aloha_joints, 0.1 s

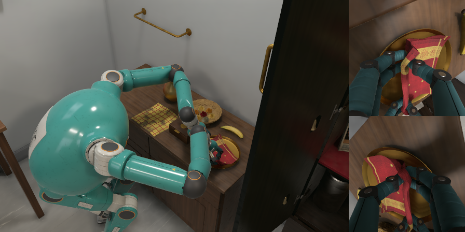R joints 117 59 -81 114 63 -73 -108, 571 -73 40, 40 11 -91, -88 -23 -41, 0, tips 0 -10 145, 12 5 146, -12 5 146. L joints 115 47 -77 113 -120 94 106, 540 47 41, 40 10 -91, 88 22 41, 0, tips 0 6 145, 12 -9 146, -12 -8 146. Torso joints 220. Base. Camera 270 -1040 1213, 8 74 -67, 99 -12 -1
[2.011, 0.813, -1.340, 1.975, -2.092, 1.637, 1.852, 0.00, 0.000, 0.006, 0.145, 0.012, -0.009, 0.146, -0.012, -0.008, 0.146, 2.036, 1.036, -1.419, 1.997, 1.101, -1.268, -1.882, 0.00, 0.000, -0.010, 0.145, 0.012, 0.005, 0.146, -0.012, 0.005, 0.146, 0.220, 0.000, 0.000, 0.000]

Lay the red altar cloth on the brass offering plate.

[2.029, 0.815, -1.349, 1.969, -2.069, 1.634, 1.860, 0.35, 0.000, 0.033, 0.145, 0.012, -0.034, 0.146, -0.012, -0.033, 0.146, 2.046, 1.036, -1.417, 1.992, 1.121, -1.279, -1.892, 0.36, 0.000, -0.035, 0.146, 0.012, 0.033, 0.147, -0.012, 0.032, 0.147, 0.219, 0.000, 0.000, 0.000]
